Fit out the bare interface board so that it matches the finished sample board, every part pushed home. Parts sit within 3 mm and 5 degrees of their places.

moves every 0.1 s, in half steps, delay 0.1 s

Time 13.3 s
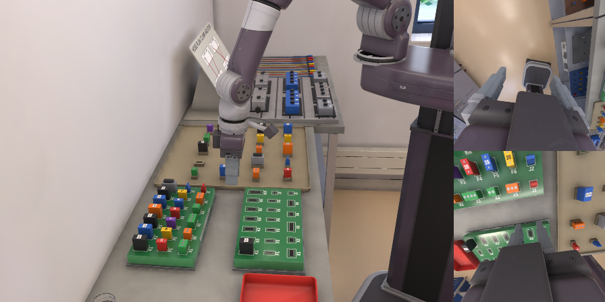C528 R497641485496600500512501599030e532524504 L605616383500600500419500559094e634511425

R489502607501500494500
R489510602
R490522585502500496500
R494532561
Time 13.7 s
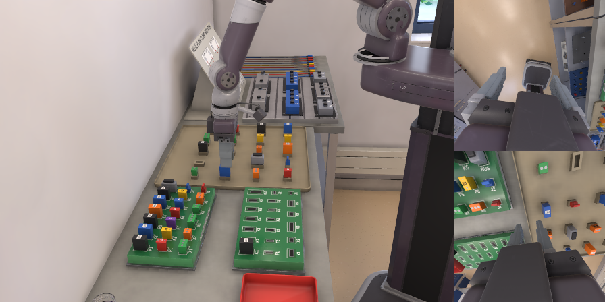C528 R494642504499600499512501599030e528524515 L604616383500600500419500559094e634511425

R498526534
R501516513
R501506503
hold
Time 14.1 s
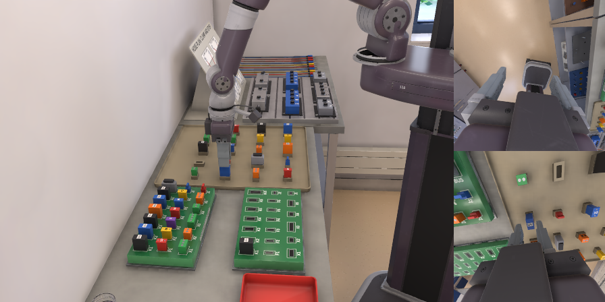C528 R492647513500600500511500599030e525529520 L604616383500600500419500559094e634511425

hold
hold
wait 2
R504498500
hold
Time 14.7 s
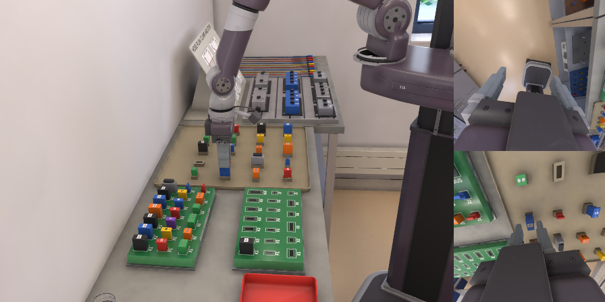C528 R492648513500600500511500599030e525529519 L604616383500600500419500559094e634511425

hold
hold
R502514501
R501532503e482526496 Le498504499
R499532502
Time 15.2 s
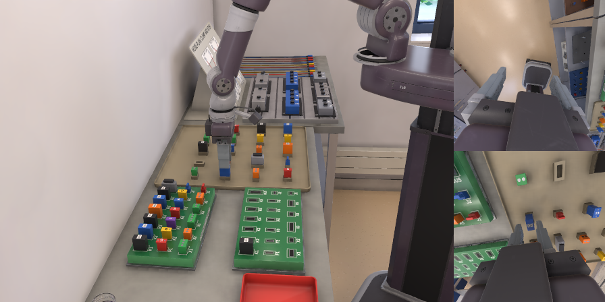C528 R493649513500600500511500599030e525530519 L604616383500600500419500559094e634511425

R502522501
R502508501
hold
hold
